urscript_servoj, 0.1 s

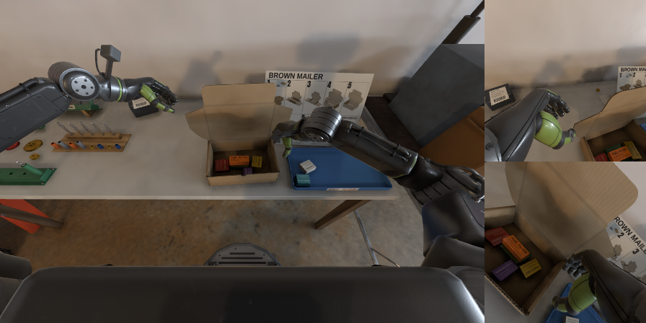R joints 56 46 -62 118 44 -77 47, 479 -137 841, 0 0 -100, 96 29 0, 54, tips 15 12 124, 21 81 125, 4 81 125, -12 82 122, -27 84 109. L joints 83 67 -79 102 90 -42 53, 548 229 969, 5 -64 -77, -100 -8 0, 33, tips 15 -23 124, 21 -70 126, 4 -70 125, -12 -70 122, -28 -72 109. Torso joints 342. Base. Head 0 55. Camera 94 1 1300, 57 0 -82, 0 -100 0
servoj([0.9795, 0.7993, -1.0744, 2.0621, 0.7606, -1.3430, 0.8272]) # right
rq_move(110) # right
set_thumb([0.015, 0.012, 0.124]) # right
set_index([0.021, 0.081, 0.125]) # right
set_middle([0.004, 0.081, 0.125]) # right
set_ring([-0.012, 0.082, 0.122]) # right
set_little([-0.027, 0.084, 0.109]) # right
servoj([1.4500, 1.1762, -1.3845, 1.7855, 1.5629, -0.7414, 0.9222]) # left
rq_move(169) # left
set_thumb([0.015, -0.023, 0.124]) # left
set_index([0.021, -0.070, 0.126]) # left
set_middle([0.004, -0.070, 0.125]) # left
set_ring([-0.012, -0.070, 0.122]) # left
set_little([-0.028, -0.072, 0.109]) # left
set_torso([0.342])
set_base([0.000, 0.000, 0.0000])
set_head([0.0015, 0.9601])

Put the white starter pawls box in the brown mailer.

servoj([0.9283, 0.9376, -1.0438, 2.0569, 0.8422, -1.2047, 0.6901]) # right
rq_move(111) # right
set_thumb([0.016, 0.013, 0.124]) # right
set_index([0.021, 0.082, 0.125]) # right
set_thumb([0.016, -0.022, 0.124]) # left
set_ring([-0.012, -0.070, 0.121]) # left
set_little([-0.028, -0.073, 0.109]) # left
set_base([0.000, 0.000, -0.0003])
set_head([0.0002, 0.9595])
